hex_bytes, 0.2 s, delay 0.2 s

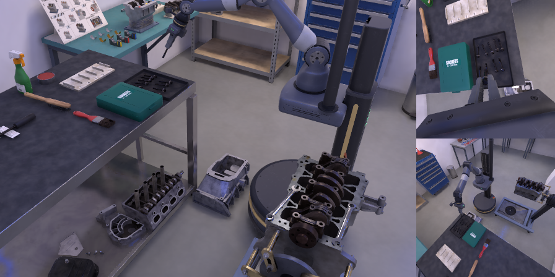R -176 813 1854, -43 90 9, 38 9 92, 13. Base. Camera 1864, 1 60 80, 100 -2 0

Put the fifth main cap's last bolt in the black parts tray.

8C2898A21827979838FFF800800800
